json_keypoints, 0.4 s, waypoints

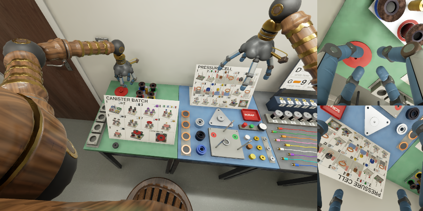R 751 -213 1237, 0 0 -100, 0 100 0, 195, tips 0 -110 179, 109 0 179, 0 109 179, -109 0 179. L 726 472 972, 0 0 -100, 11 -99 0, 44, tips 0 32 178, 31 0 179, 0 -32 179, -32 0 179. Base. Camera 108 24 1715, 54 18 -82, 31 -95 0
{"right": {"points": [750.8, -213.3, 1357.0, 750.7, -321.2, 1237.2, 750.6, -105.8, 1236.9], "thumb": [0.0, -109.6, 178.9], "index": [109.4, -0.1, 179.0], "middle": [0.0, 109.4, 179.0], "ring": [-109.4, 0.0, 179.0]}, "left": {"points": [725.9, 472.2, 1092.5, 729.6, 439.7, 972.6, 722.3, 503.6, 972.3], "thumb": [0.0, 32.1, 178.5], "index": [31.2, 0.2, 178.9], "middle": [-0.4, -31.7, 179.0], "ring": [-31.7, 0.4, 178.6]}, "base": [0.0, 0.0, 0.000]}

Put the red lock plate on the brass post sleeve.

{"right": {"points": [751.0, -213.4, 1355.8, 750.8, -321.1, 1235.8, 750.7, -105.7, 1235.8], "index": [109.3, -0.1, 179.0], "middle": [0.0, 109.3, 179.0], "ring": [-109.3, -0.1, 179.0]}, "left": {"points": [716.7, 540.0, 1038.2, 720.6, 508.4, 918.2, 713.4, 571.7, 918.2], "thumb": [0.0, 31.6, 178.5], "index": [31.3, 0.2, 178.8], "middle": [-0.4, -31.2, 179.1], "ring": [-31.3, 0.4, 178.6]}, "base": [-0.1, 0.0, 0.000]}
